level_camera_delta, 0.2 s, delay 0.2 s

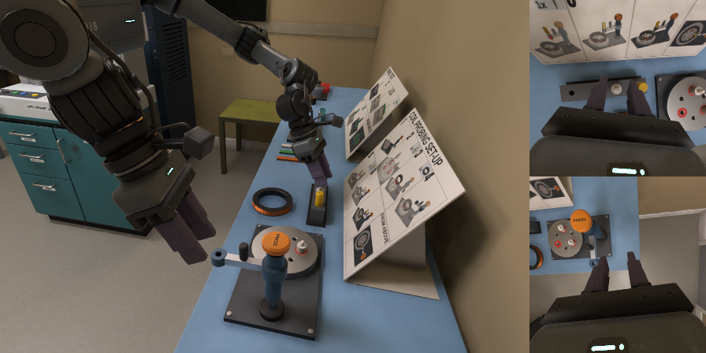R -80 290 301, 44 90 -4, -11 0 -99, 35. L 170 427 693, 44 87 -22, -45 0 -89, 36. Base. Camera 532, 1 52 85, 100 -3 0

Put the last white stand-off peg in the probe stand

R500500500 L498523499 B500500500
